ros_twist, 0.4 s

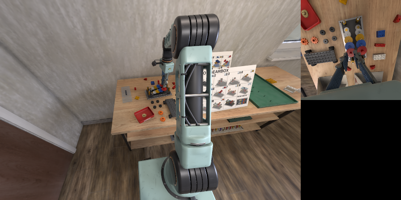R 587 -63 119, 0 0 -100, 98 19 0, 22. Base. Head -8 48. Camera -2 124 604, 66 -9 -74, -14 -99 0

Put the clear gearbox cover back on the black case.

twist: {linear: {x: 0.019, y: 0.137, z: 0.014}, angular: {x: 0.00, y: -0.01, z: 0.62}}
gripper: {position: 0.022}
cmd_vel: {linear: {x: 0.000, y: 0.000}, angular: {z: 0.000}}
head: {pan: 0.00, tilt: 0.00}
